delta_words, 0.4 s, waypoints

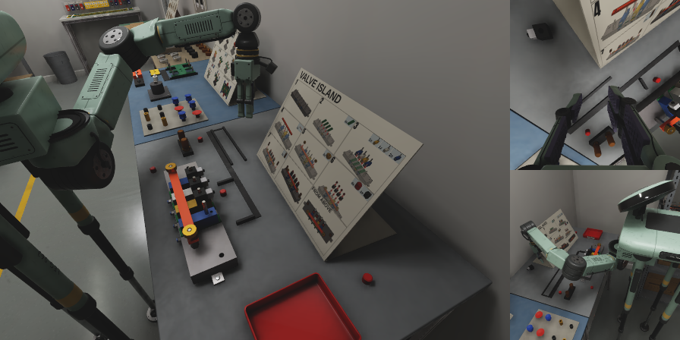R -44 369 740, -6 99 -15, -28 -17 -95, 42. Base. Camera 517, -4 64 77, 100 6 0

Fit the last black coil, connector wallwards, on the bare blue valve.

R right 64 away 78 tipaway 1 ccw 45 tipleft 6 B500500500
